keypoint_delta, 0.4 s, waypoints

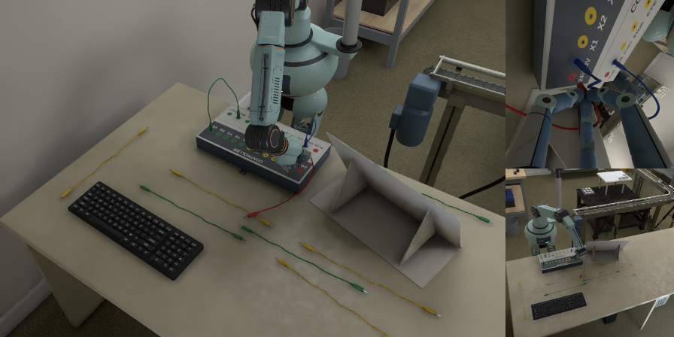R 144 1030 1057, 48 74 46, 52 -67 53, 8, tips 0 -18 147, 11 -3 142, -6 -3 140. Base. Camera 1147, 0 71 70, 100 0 0

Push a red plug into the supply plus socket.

R501505504500502495496510491t500502499i482499489m514498490 B500500500
